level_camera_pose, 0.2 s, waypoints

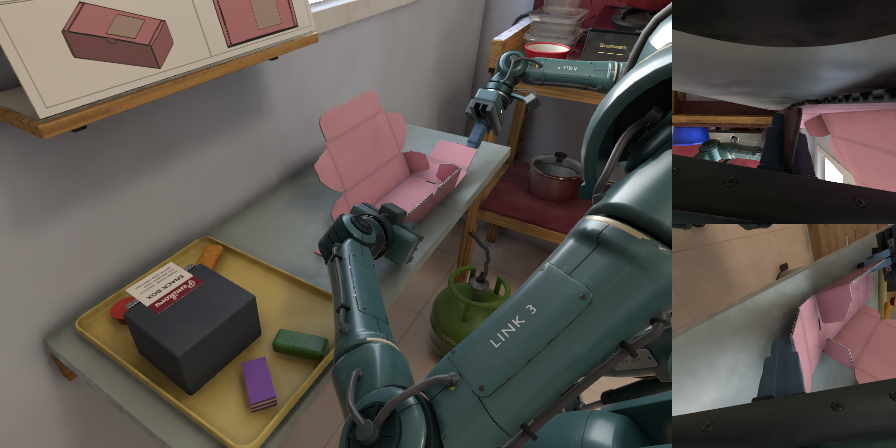R 280 433 879, -47 67 -58, -43 -74 -51, 0. L 112 451 630, 50 42 76, -77 -19 61, 2. Base. Camera 475, -1 58 82, 100 2 0
R570608470453567442457426449000 L528613408550542576423481561002 B500500500

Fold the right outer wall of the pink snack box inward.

R569606469453567442456426449000 L528614408550543575423481561000
